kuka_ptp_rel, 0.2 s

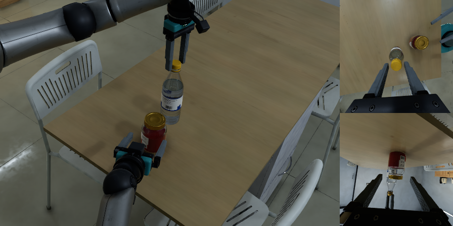R joints 51 17 -86 96 -157 21 -149, 399 219 102, 35 86 -37, -93 37 0, 80. L joints 76 45 -45 53 60 -111 126, 495 402 219, 1 -1 -100, -79 -61 0, 44. Torso joints 205. Camera 301 -448 837, 16 71 -68, 99 -15 8

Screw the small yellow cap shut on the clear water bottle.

R: PTP_REL {A1 0.03, A2 0.01, A3 -0.02, A4 -0.04, A5 0.04, A6 -0.05, A7 0.00}
L: PTP_REL {A1 0.27, A2 -0.37, A3 -0.26, A4 -0.60, A5 -0.32, A6 -0.05, A7 0.14}
